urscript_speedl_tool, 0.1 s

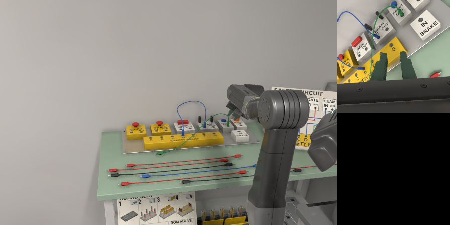R 303 542 1177, -13 71 69, 86 42 -28, 23. Base. Camera 1575, 1 41 91, 100 -2 0

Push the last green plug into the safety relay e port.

speedl(in_tool([-0.129, -0.057, -0.013, -0.14, -0.32, 0.52]), a=5)
rq_move(203)
set_base([0.000, 0.000, 0.00])
